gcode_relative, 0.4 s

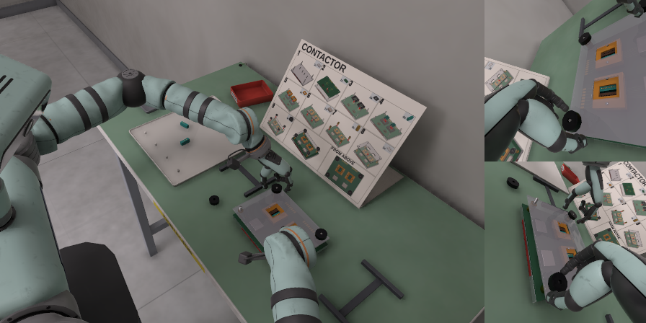R 512 -156 922, 0 1 -100, 71 70 1, 18, tips 13 18 105, 13 61 106, 6 36 62. L 615 21 917, 0 0 -100, -71 70 0, 27, tips 13 -12 105, 12 -66 106, 6 -36 62. Base. Camera 211 -488 1647, 36 61 -70, 86 -51 0

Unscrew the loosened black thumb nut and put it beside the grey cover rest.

T1 G91 G1 X0.1 Y0.4 Z0.2 A0.0 B0.3 C-26.9 S18.3
T2 G91 G1 X0.0 Y0.0 Z0.0 A0.0 B0.0 C0.0 S27.6
